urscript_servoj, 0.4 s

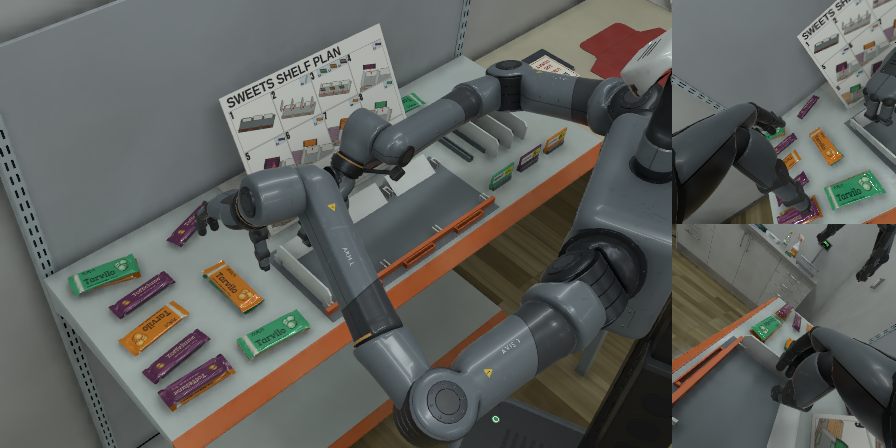R joints 63 36 -61 102 71 -53 3, 551 106 82, 1 11 -99, 33 94 11, 21, tips 17 28 123, 25 65 124, 6 65 124, -13 40 67. L joints 42 77 -18 109 82 -76 14, 600 313 252, 0 0 -100, -92 38 0, 96, tips 17 13 122, 29 -106 123, 6 -107 125, -18 -107 121. Torso joints 655. Base. Camera 119 1020 1194, 28 -63 -73, -90 -44 3
servoj([1.0923, 0.6217, -1.0672, 1.7734, 1.2476, -0.9244, 0.0560]) # right
rq_move(200) # right
set_thumb([0.017, 0.028, 0.123]) # right
set_index([0.025, 0.065, 0.124]) # right
set_middle([0.006, 0.065, 0.124]) # right
set_ring([-0.013, 0.040, 0.067]) # right
servoj([0.7281, 1.3487, -0.3112, 1.8946, 1.4384, -1.3319, 0.2448]) # left
rq_move(0) # left
set_thumb([0.017, 0.013, 0.122]) # left
set_index([0.029, -0.106, 0.123]) # left
set_middle([0.006, -0.107, 0.125]) # left
set_ring([-0.018, -0.107, 0.121]) # left
set_torso([0.655])
set_base([0.000, 0.000, 0.0000])

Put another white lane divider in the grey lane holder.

servoj([0.9209, 0.9737, -0.9612, 2.0563, 1.3715, -0.9113, -0.0575]) # right
set_ring([-0.013, 0.041, 0.066]) # right
servoj([0.7283, 1.3488, -0.3118, 1.8960, 1.4370, -1.3322, 0.2459]) # left
set_base([0.000, 0.000, -0.0002])
